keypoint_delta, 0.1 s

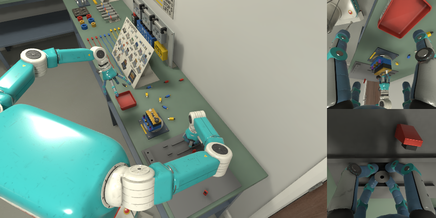R 185 1045 626, 0 100 0, -95 0 31, 21, tips 0 -17 122, 18 0 122, 0 18 122, -17 0 122. L -228 889 867, 37 90 -25, -14 32 94, 126, tips 0 73 123, 73 0 123, 0 -73 123, -73 0 123. Base. Camera 1057, 2 77 63, 100 -3 0

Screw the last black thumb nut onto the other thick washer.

R500500500484499504515499494t500520488i471500481m500471481r528500481 L500499500 B500500500
